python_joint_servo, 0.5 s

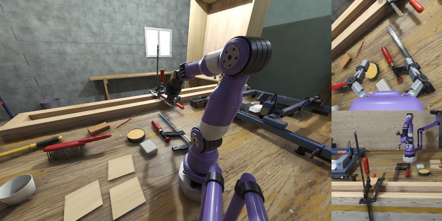R joints 52 -20 132 0 26 -154, 204 -256 212, 42 -53 -73, -90 -31 -30, 82. Camera 28 312 438, 27 -86 -43, -95 -30 0
arm.servo_j([0.901, -0.353, 2.297, -0.002, 0.447, -2.692])
arm.gripper.move(0.082)

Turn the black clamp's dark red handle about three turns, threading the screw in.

arm.servo_j([0.931, -0.223, 2.222, -0.088, 0.483, -2.103])
arm.gripper.move(0.050)
